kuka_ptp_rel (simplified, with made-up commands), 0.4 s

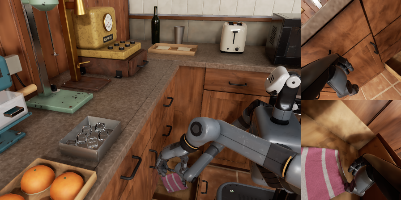R joints 24 25 -65 75 28 -101 161, 418 -207 147, -7 4 -100, -29 -96 -2, 32, tips 17 23 124, 26 71 125, 6 71 125, -15 72 121. L joints 54 131 -28 142 112 -61 44, 428 291 725, -8 0 -100, -100 0 8, 42, tips 17 -17 123, 26 -76 125, 6 -76 125, -15 -76 121. Torso joints 202. Camera 328 882 1301, 27 -85 -44, -96 -29 -1

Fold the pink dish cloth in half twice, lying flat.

R: PTP_REL {A1 1.73, A2 -4.50, A3 0.87, A4 -6.39, A5 2.12, A6 -1.84, A7 1.78}
R: GRIP(32.4)
L: GRIP(41.8)
